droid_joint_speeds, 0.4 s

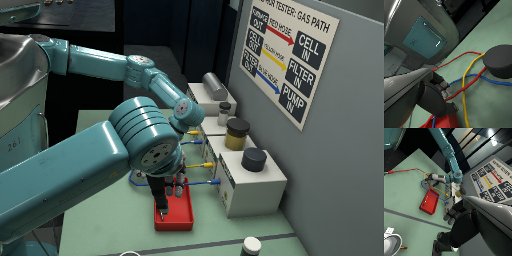R joints 111 51 -75 84 114 -80 -48, 568 -235 252, 15 -2 -99, 16 99 0, 30, tips 15 24 124, 21 69 125, 4 69 125. L joints 92 23 -86 76 118 -93 -107, 477 90 39, 3 -8 -100, 93 36 0, 25, tips 15 -27 125, 21 -67 125, 4 -67 125. Torso joints 207. Base. Camera 600 -660 656, -1 86 -51, 99 8 11

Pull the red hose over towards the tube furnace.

[0.00, 0.00, 0.00, 0.00, 0.00, 0.00, 0.00, 0.68, 0.000, 0.000, 0.000, 0.000, 0.000, 0.000, 0.000, 0.000, 0.000, 0.00, 0.00, 0.00, 0.00, 0.00, 0.00, 0.00, 0.92, 0.000, -0.024, 0.000, 0.000, 0.026, 0.002, 0.002, 0.021, 0.002, 0.000, 0.000, 0.000, 0.000]
